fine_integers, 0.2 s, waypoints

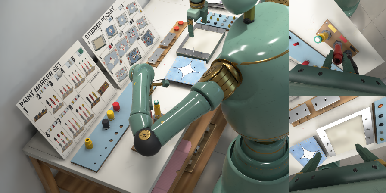R 466 -242 143, 0 0 -100, 0 -100 0, 110. L 365 312 120, 0 -1 -100, -62 78 0, 28. Base. Camera -441 1212 1379, 48 -54 -69, -81 -58 -11
46576,-24218,14337,31390,19,-10,11000,36493,31181,12049,10353,-29623,72,2798,0,0,0

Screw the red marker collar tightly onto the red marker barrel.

46568,-24216,14343,31390,20,-7,11000,36427,31175,11998,3773,-31141,48,2335,12,5,-1
